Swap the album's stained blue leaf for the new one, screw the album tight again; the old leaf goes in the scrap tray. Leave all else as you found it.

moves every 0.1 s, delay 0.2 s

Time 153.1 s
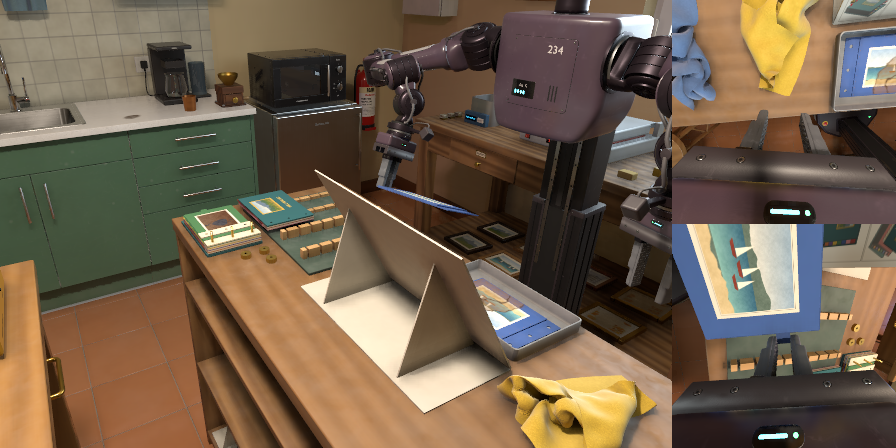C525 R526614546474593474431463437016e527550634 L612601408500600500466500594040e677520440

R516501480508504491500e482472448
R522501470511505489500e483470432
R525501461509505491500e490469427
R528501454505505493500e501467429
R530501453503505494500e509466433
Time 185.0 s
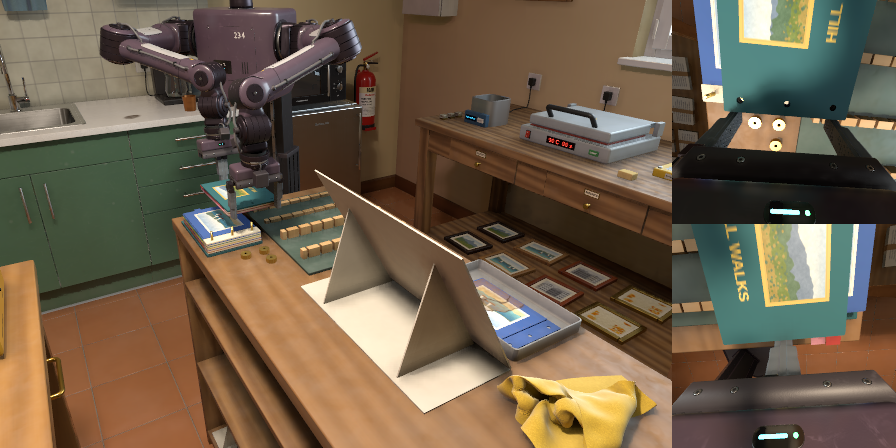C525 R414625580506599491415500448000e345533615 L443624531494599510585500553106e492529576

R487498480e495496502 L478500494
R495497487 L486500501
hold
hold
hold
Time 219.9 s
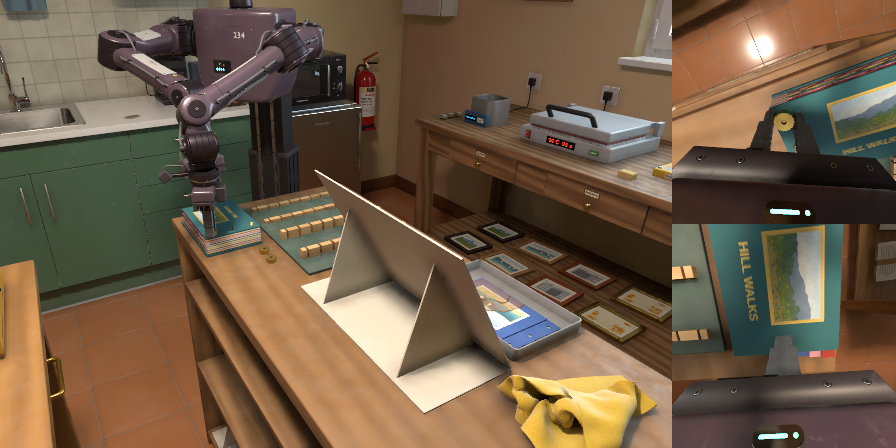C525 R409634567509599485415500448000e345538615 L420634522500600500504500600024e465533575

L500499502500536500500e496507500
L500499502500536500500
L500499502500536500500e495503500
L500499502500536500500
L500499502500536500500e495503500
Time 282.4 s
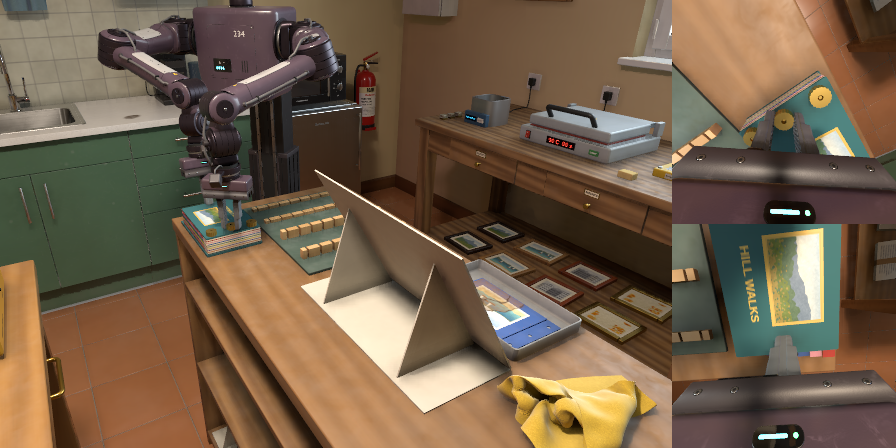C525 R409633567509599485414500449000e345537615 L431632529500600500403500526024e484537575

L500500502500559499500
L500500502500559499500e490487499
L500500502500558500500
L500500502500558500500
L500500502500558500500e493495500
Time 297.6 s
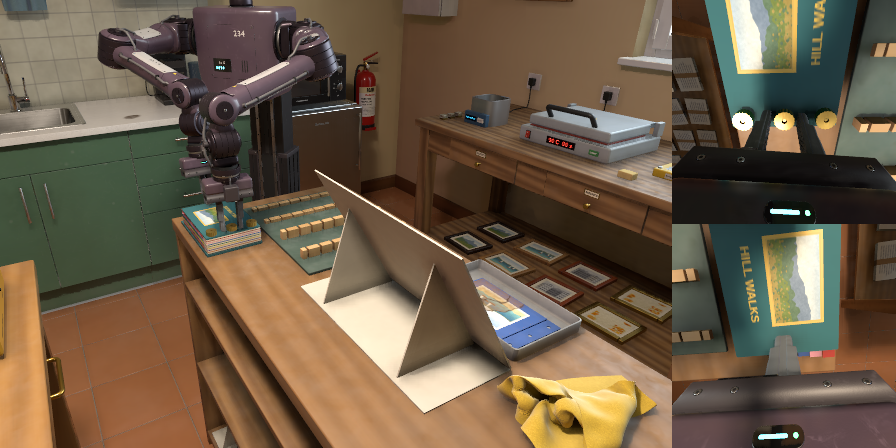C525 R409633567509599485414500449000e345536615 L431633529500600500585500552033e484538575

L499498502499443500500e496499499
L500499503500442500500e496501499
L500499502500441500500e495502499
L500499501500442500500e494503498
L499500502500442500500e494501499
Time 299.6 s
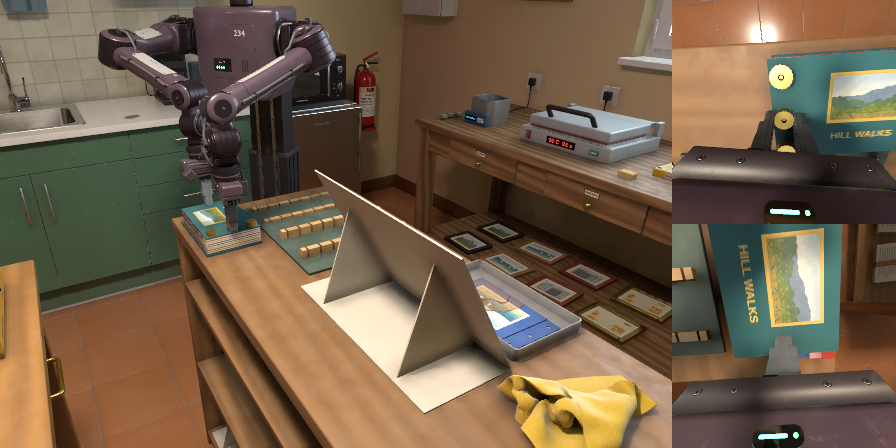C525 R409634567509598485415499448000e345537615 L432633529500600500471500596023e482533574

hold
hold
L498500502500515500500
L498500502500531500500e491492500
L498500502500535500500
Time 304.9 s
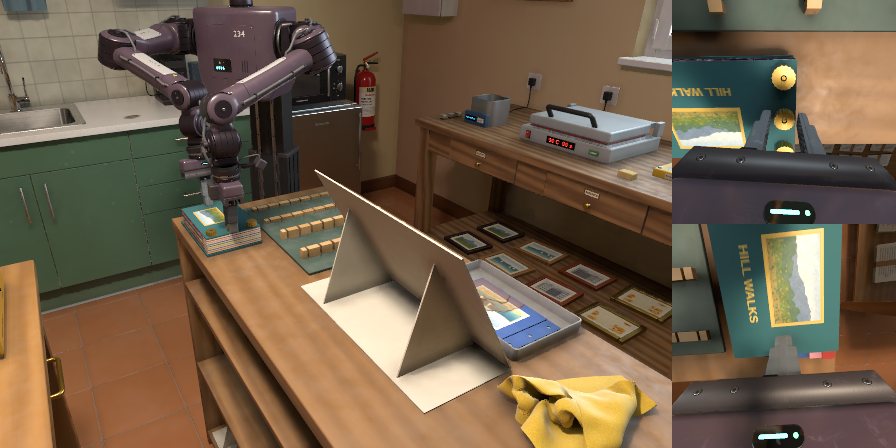C525 R409634567509598485415500448000e345537615 L431633529500600500562500421033e484536575

L500499502500442499500e496503501
L500499502500442499500e493499498
L499500501500442500500
L499499501499442500500e497502500
L500499502500442500500e495498498
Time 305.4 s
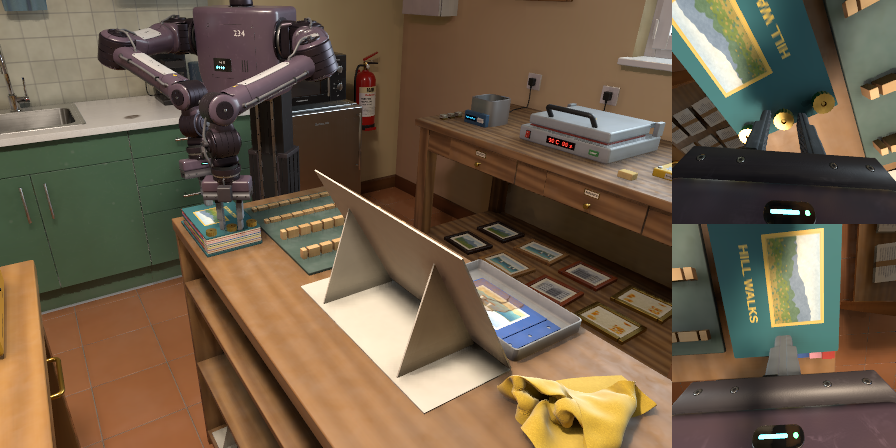C525 R409634567509598485415500448000e345537615 L431633529500600500599500511033e484538575

L499499502500442500500e495499500
L500500502500442500500e497502500
L500499501500442500481e496503499
L500499501500442500500e495503498
L499499501500446500500e494500498
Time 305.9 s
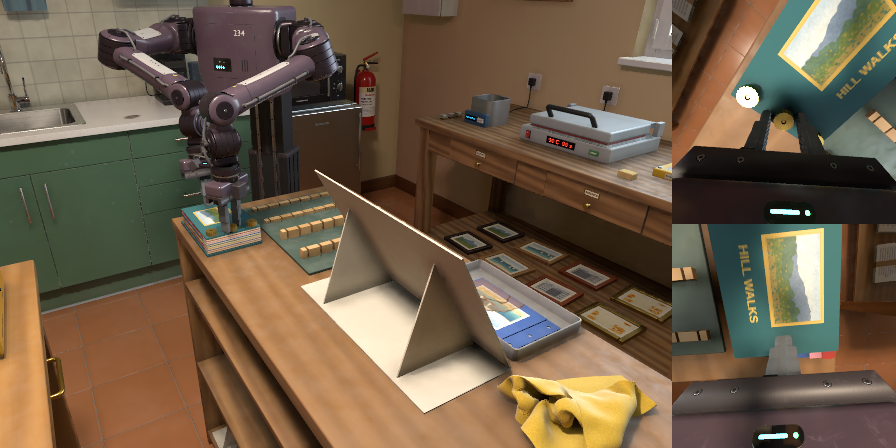C525 R409634567509598485415500448000e345537615 L431633529500600500523500597033e484538575

L499499502500467500500
L500499502500489500500
hold
hold
hold
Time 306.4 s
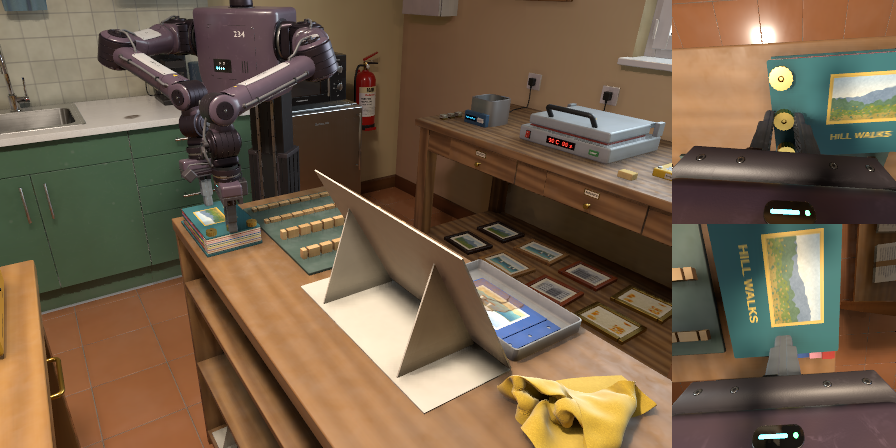C525 R409634567509598485415500448000e345537615 L431633529500600500461500592025e484538575

hold
L500499502500502500500
L500499502500504500500
L500499502500506500500
L500499502500509500500
L500499502500512500500
L500499502500515500500
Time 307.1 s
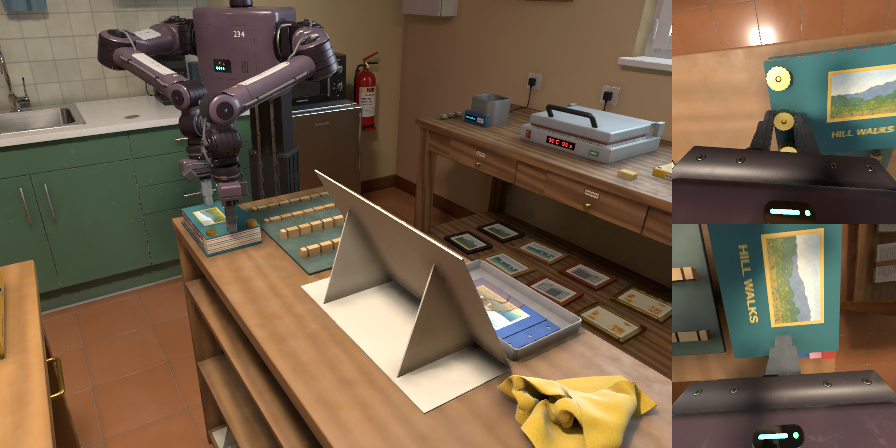C525 R409634567509598485415500448000e345537615 L431633529500600500468500595025e484538575

L500499502500520500500
L500499502500524500500
L500499502500528500500
L500499502500532500500e492491499
L500499502500534500500
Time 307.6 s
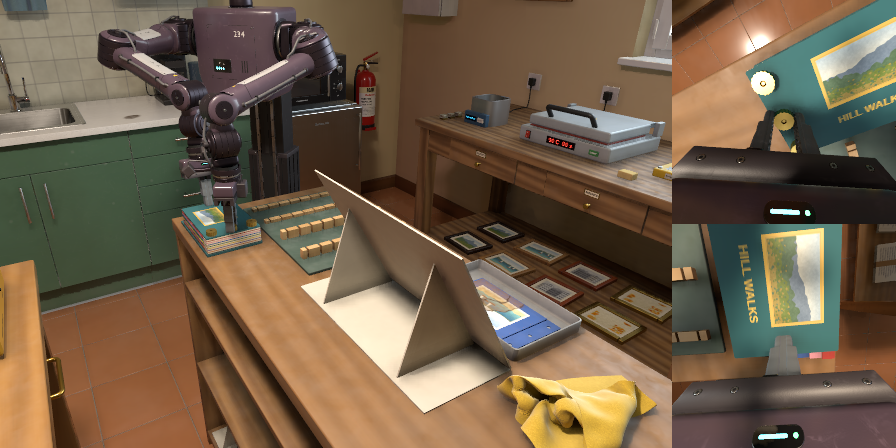C525 R409634567509598485415500448000e345537615 L431633529500600500504500600025e484536575

L500499502500534499500
L500499502500534499500
L500499501500534500500
L500499501500534500500
L500499501500534500500
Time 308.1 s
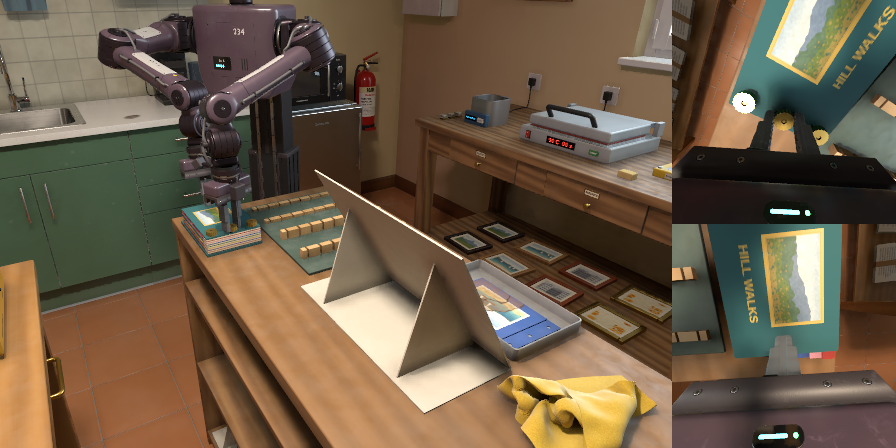C525 R409634567509598485415500448000e345536615 L431633529500600500569500573025e481531574

L500499501500534500500
L500499501500534500500
L500499501500534500500e495499500
L499499501500534500500e495501500
L499499501500533500500e496502500
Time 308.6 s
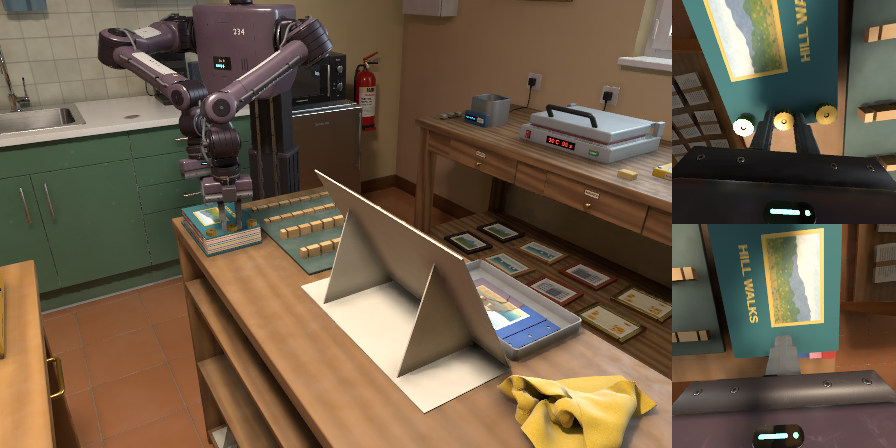C525 R409634567509598485415500448000e345537615 L431633529500600500599500515025e480528574

L499499501500533500500e498504499
L499499501500534500500
L499499501500534500500e494499500
L499499501500534500500e497503500
L499499501500534500500
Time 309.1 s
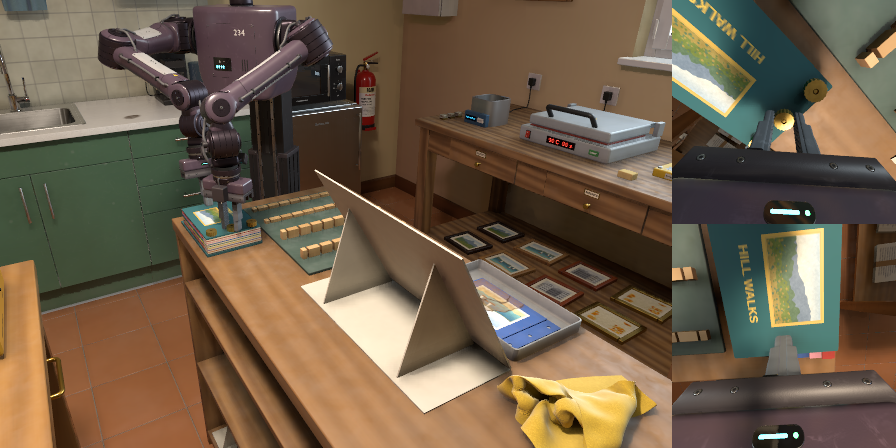C525 R409634567509598485415499448000e345537615 L431633529500600500591500458025e480528574

L499499501500533500500e498503499
L499499502500533500500
L500499502500535500500e498502499
L500499502500533500500
L499499502500524500500
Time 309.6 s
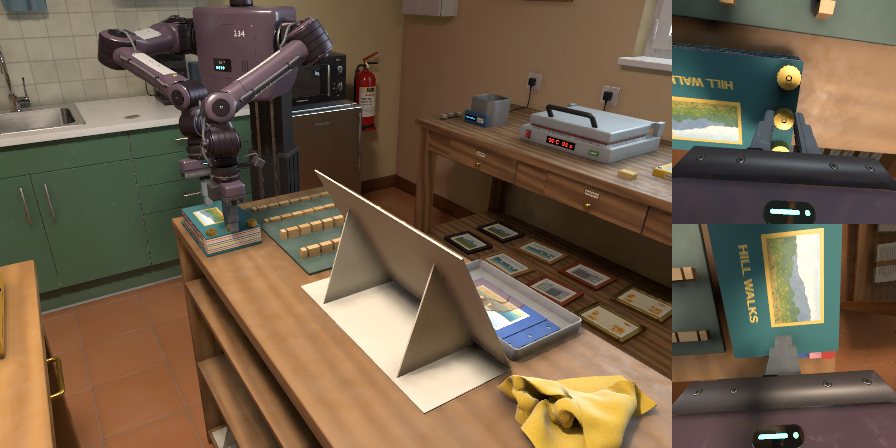C525 R409634567509598485415500448000e345537615 L431633529500600500541500409024e480529574

R499499501 L500499502500494500500
hold
L500499502
hold
hold
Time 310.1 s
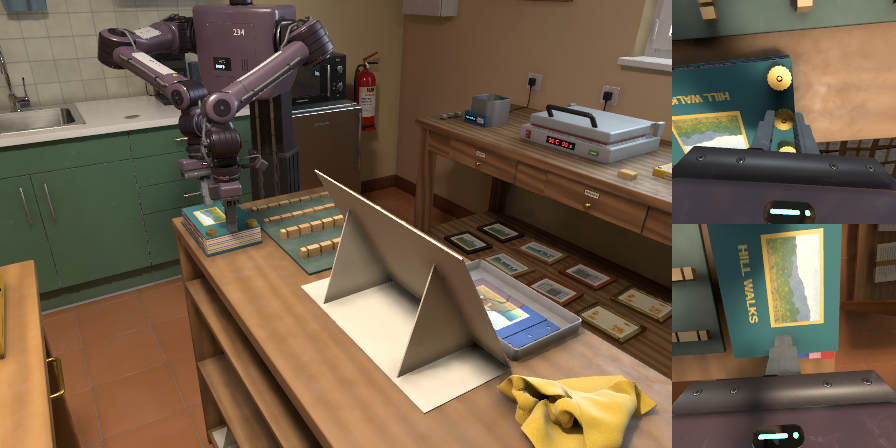C525 R409634567509598485415500448000e345537615 L431633529500600500536500407023e481529574

R500485502 L500499502500500500515
R499470503 L500499502500500500510
R495460507
R490457512500500500540 L500499502499497500500
R486464516500500500540e482479509 L499499502496480502500
R484475519500500500540 L498499502493463505500
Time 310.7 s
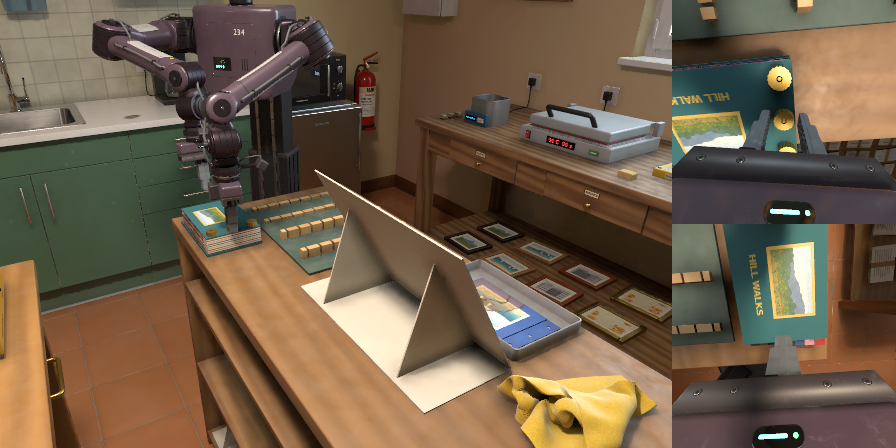C525 R407618569509598484415500448000e340529617 L432633529500600500538500407033e481529574

R483480522500500500540 L500498501491455507500
R481482524500500500540e480484514 L500498501491454507500
R481483524500500500540e481479516 L500498501491454507500
R482485522501500500538e482485515 L500498501491458506481
R488491514e489494509 L500499501495474504500
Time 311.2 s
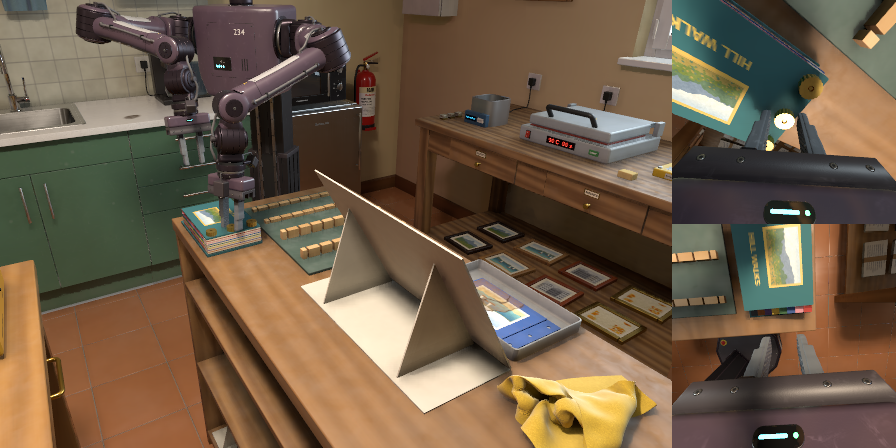C525 R398607579509598484415499448039e330521623 L431633529495599483590497456033e491533576

L499499501498491501500
hold
hold
hold
hold
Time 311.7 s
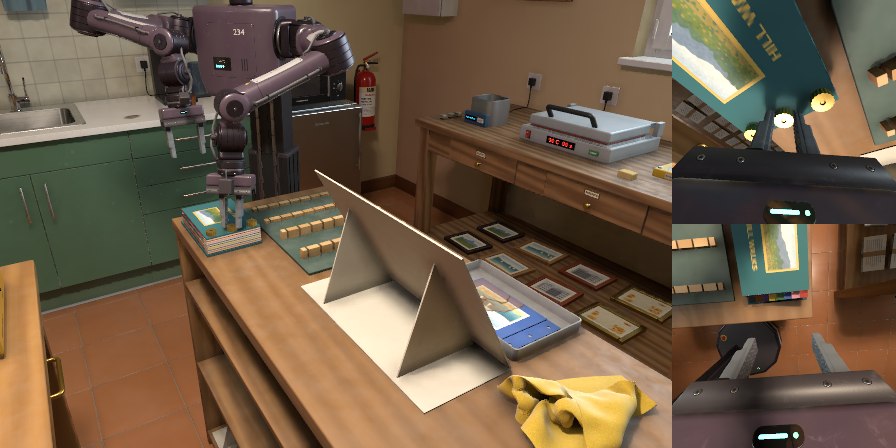C525 R394604584509598485414500448070e325517628 L431633529497597475599500487025e494535577

hold
hold
hold
R500499502
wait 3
L502500497
L505500491
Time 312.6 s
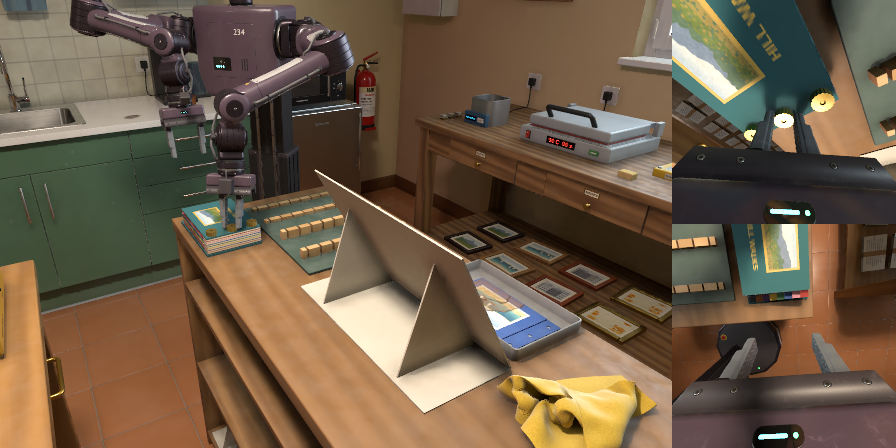C525 R394604584509598485415500448070e325517628 L431633529497597475599499487024e494535577

L510500484
L514500479
L516500476500499500500
L517500475
L517500475
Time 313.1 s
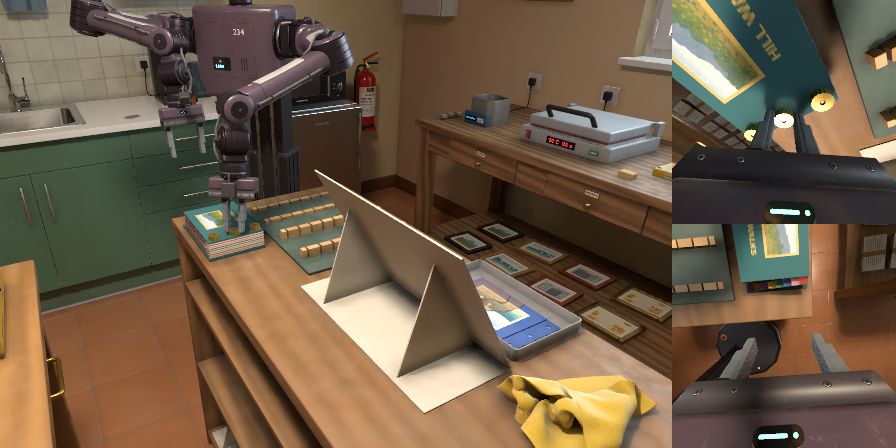C525 R394604584509598485414500448070e325517628 L436633521497597476599500487024e494535576

L517500475
R500500501 L518500475
L518500474
L517500474
L517499475
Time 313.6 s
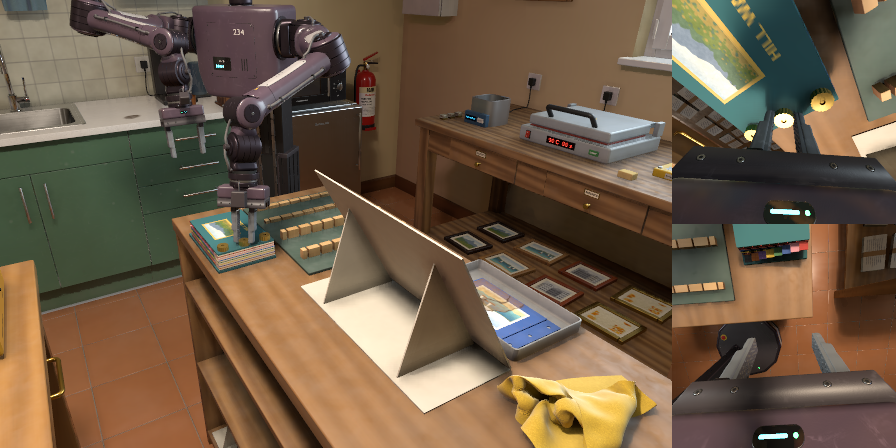C525 R394604584509598485414500448070e325517628 L443633508497597477599500487024e492536576

L516499476
L515499479
L512499484
L509499489499500500514
L506499494499500500509
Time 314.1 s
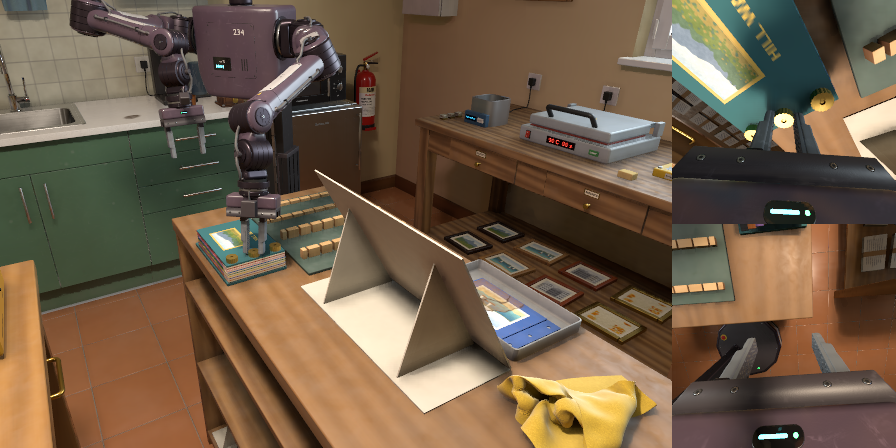C525 R394604584509598485414500448070e325517627 L451633496497597477599500487024e485538575

hold
hold
hold
hold
hold
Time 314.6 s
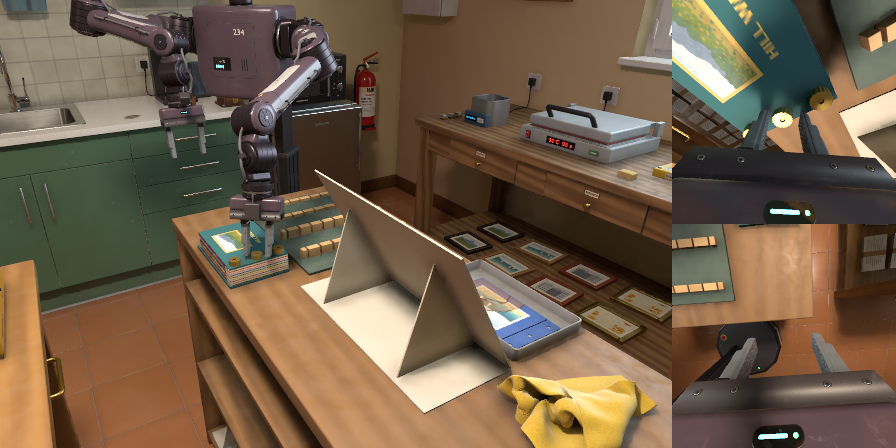C525 R394604584509598485415500448070e325517627 L453633493497597476599500487038e483539575

L499498502
hold
hold
hold
L500490505
L500481508500500500537
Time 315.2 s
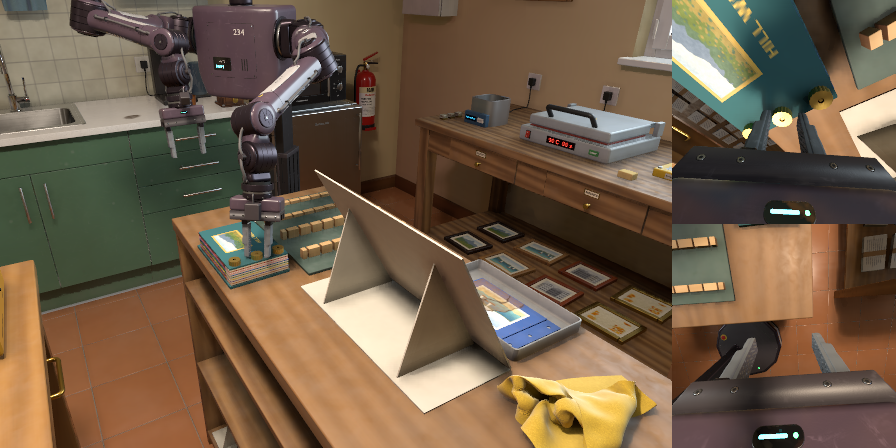C525 R394604584509598485414500448070e325517628 L453633493497597476599500487033e483539575

L501475511
L501473514e512481502
L501471517e515481504
L500471520
L500471526
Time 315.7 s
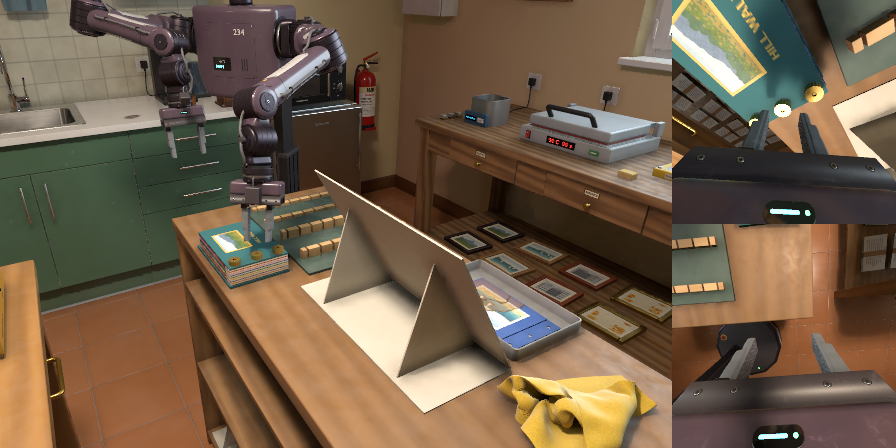C525 R394604584509598485415500448070e325517628 L453621497497597476599500487052e493530576

L500471533
L500475541
L500477545
L500481541
L500485533
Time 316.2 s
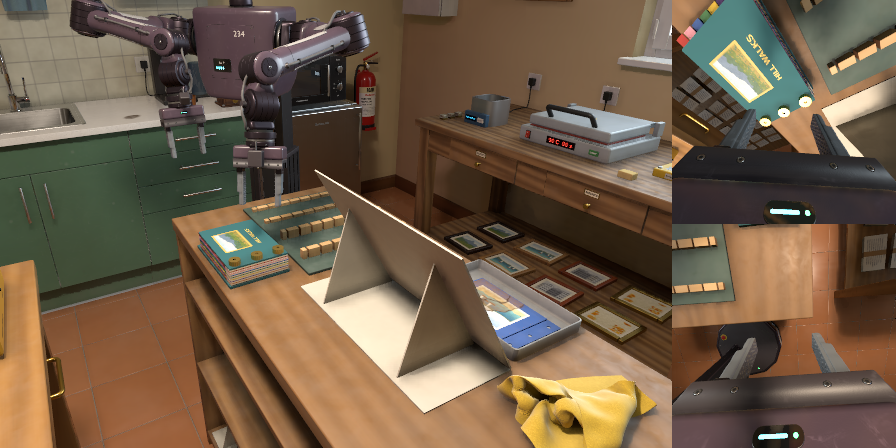C525 R394604584509598485415500448070e325517628 L453607515497597476599500487070e509523583

L500492519
L499497506
hold
hold
hold
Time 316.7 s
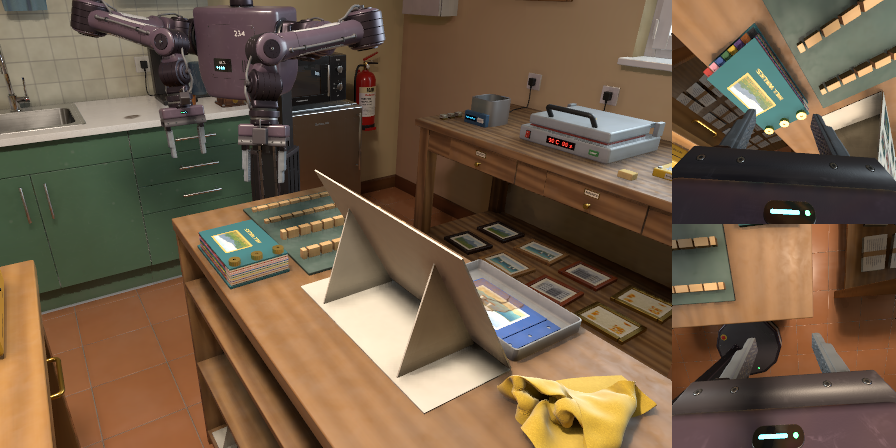C525 R394604584509598485414500448070e325517628 L454601526497597476599500487070e514522586

hold
hold
hold
hold
hold
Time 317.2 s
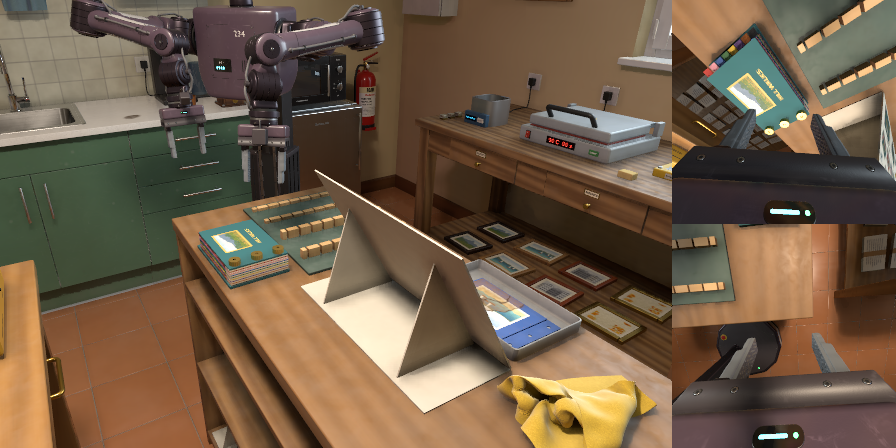C525 R394604584509598485415500448070e325517628 L454602526497597476599500487070e514522586

L499499502
hold
hold
hold
hold
